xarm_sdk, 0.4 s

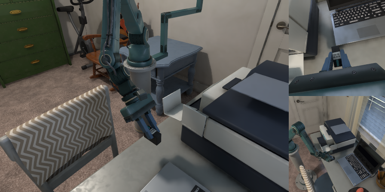R 381 -302 116, 64 2 -76, 4 -100 0, 23. Camera 682 -617 566, -60 56 -57, 70 71 -3
arm.set_servo_cartesian([380.7, -301.8, 116.0, 180.0, -40.1, 2.3])
arm.set_gripper_position(179)

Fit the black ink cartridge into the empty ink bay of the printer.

arm.set_servo_cartesian([388.8, -274.8, 193.4, 179.7, -40.2, 1.6])
arm.set_gripper_position(0)
